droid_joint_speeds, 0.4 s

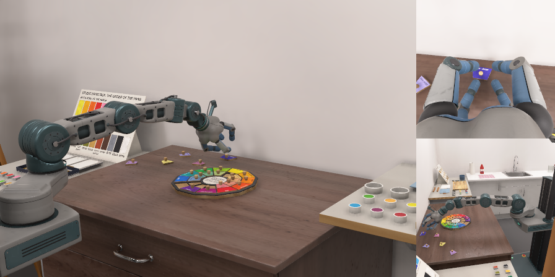R joints -30 41 78 26 -9 25 129, 951 -4 924, 78 0 -62, -42 -75 -52, 45, tips 0 -32 158, 32 0 158, 0 32 158, -32 0 157. Torso joints 586. Base. Camera -853 -1314 1508, 77 59 -25, 60 -80 -5

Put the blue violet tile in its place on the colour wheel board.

[0.12, -0.19, 0.16, -0.08, 0.02, -0.26, 0.11, 0.72, 0.000, 0.000, 0.000, 0.000, 0.000, 0.000, 0.000, 0.000, 0.000, 0.000, 0.000, 0.000, 0.000, 0.000, 0.000, 0.000]
